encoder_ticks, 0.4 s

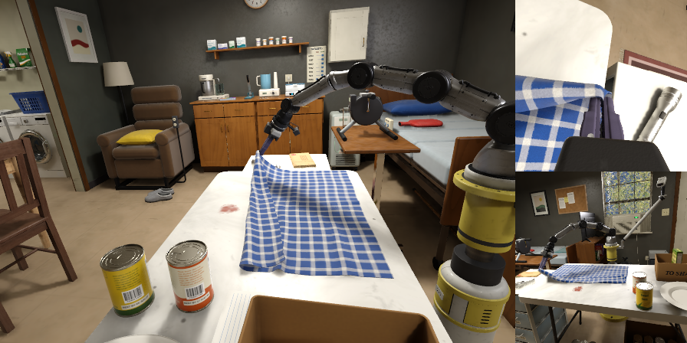R joints 35 65 6 44 13 30 -53, 639 -419 102, 53 -24 -81, 6 -94 32, 2. Camera 476 694 419, 16 -93 -34, -99 -14 -6
2448,2786,2115,2553,2192,2390,1442,2

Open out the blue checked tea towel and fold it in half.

2442,2869,2127,2489,2240,2292,1393,0
